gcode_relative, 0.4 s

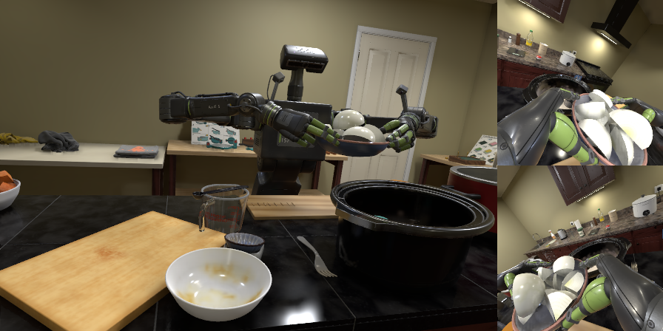R 509 -77 238, -4 89 -45, 100 7 6, 96, tips 14 -15 122, 24 100 126, 6 106 125, -10 40 66, -21 39 59. L 508 81 239, -1 -90 -44, -100 4 -6, 96, tips 14 16 121, 23 -109 123, 6 -106 125, -9 -40 66, -21 -39 60. Base. Camera 1255 -446 325, -95 21 -22, 20 98 8

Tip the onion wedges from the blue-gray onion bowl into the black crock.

T1 G91 G1 X-0.1 Y0.2 Z0.1 A0.0 B0.0 C0.0 S86.2
T1 M100 (thumb) 0.6 -0.1 -1.2
T1 M100 (index) 0.5 4.9 -1.6
T1 M100 (middle) 0.6 1.7 -0.1
T2 G91 G1 X-0.1 Y0.2 Z0.0 A0.0 B0.0 C0.0 S93.1
T2 M100 (index) 0.2 2.2 1.5
M100 (base) -0.8 8.2 1.3
